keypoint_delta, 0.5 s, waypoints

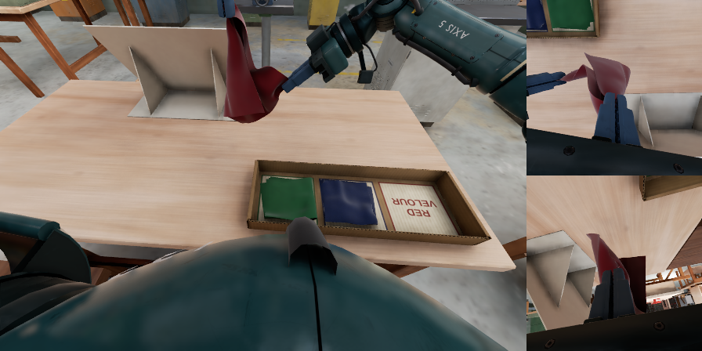R 57 226 435, -72 69 6, -9 0 -100, 2. L -62 90 431, 0 100 0, -95 0 31, 2. Base. Head 10 52. Camera 441, 0 79 62, 100 0 0

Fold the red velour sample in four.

R500471501531527502530527493 L498511504498501508500501492 B500500500 E499500
